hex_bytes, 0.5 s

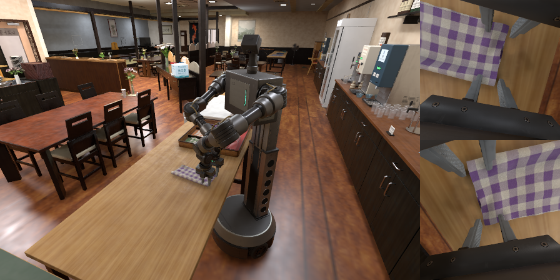R 27 815 1126, -5 100 -3, -89 -3 45, 36. L -19 812 1031, 3 99 14, 89 4 -46, 34. Base. Camera 841, 0 45 89, 100 0 0

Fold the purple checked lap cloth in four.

7FA7FE8A67FD7F7801B0E7E17FB8B98007F3800B02800800800
